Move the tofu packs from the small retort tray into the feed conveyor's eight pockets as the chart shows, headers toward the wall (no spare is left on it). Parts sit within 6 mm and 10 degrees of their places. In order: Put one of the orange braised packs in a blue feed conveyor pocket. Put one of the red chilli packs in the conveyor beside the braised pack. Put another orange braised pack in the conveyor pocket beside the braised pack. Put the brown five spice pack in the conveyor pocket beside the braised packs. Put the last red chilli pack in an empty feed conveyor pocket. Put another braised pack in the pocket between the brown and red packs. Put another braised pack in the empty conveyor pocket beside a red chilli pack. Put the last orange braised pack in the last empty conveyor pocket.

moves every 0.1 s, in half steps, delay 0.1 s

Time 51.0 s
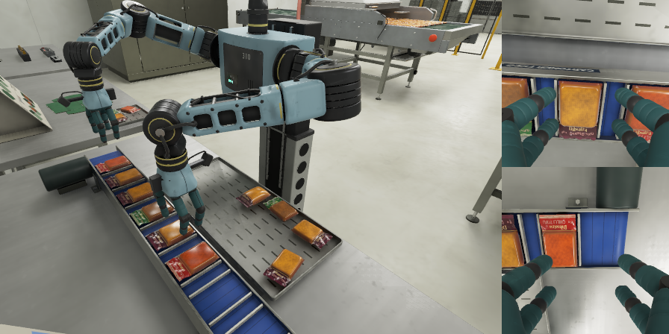C532 R389593449500600500436500577063t519460631i519540631m481540631r481461631e401523524 L460605369499600500569500427057t519537631i519463631m481464631r481537631e538538379

L639498534502418500500e636526528
L642506535502416500500
L642514535502416498500
L640524536502416498500
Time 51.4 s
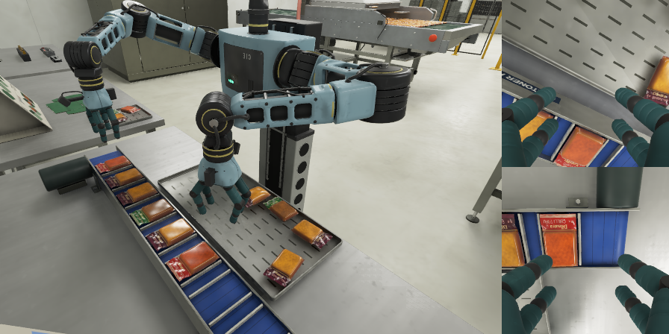C532 R389593449500600500436500577063t519460631i519540631m481540631r481461631e401523524 L485603373499600499595501469058t519537631i519463631m481463631r481537631e562541382

L638530536502416498500
L638534536502416498500
L635536534502416498500e602564612
L629534534502420498500
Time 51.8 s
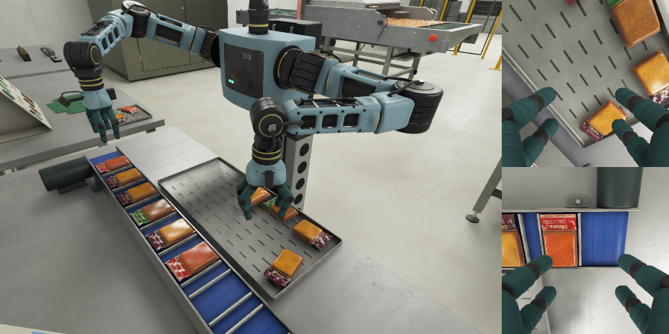C532 R389593449500600500436500577063t519460631i519540631m481540631r481461631e401523524 L509608378499600500598501518058t519537631i519463631m481463631r481537631e584552395

L618534532502426498500
L599534527502438498500
L578534521501450496500
L552532514501468496500e518514551
